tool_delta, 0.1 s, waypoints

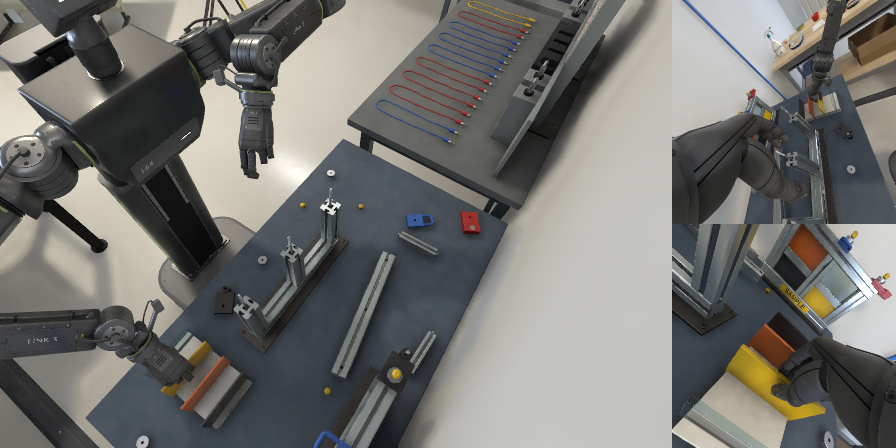R -329 887 135, 0 100 0, 83 0 -56, 3, tips 13 32 104, 18 48 105, 4 48 103, -8 34 56, -18 33 50. L -153 573 490, 0 100 0, 7 0 100, 54, tips 13 -6 105, 20 -73 105, 6 -73 105, -9 -34 55, -18 -33 50. Base. Camera 965, 2 86 51, 100 -2 0

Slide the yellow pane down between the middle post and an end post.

R503503452500501500497t500506498i500497499m500497499r499500500l501500498 L500500500500500500501t500500500i500501500m500500500l500500500
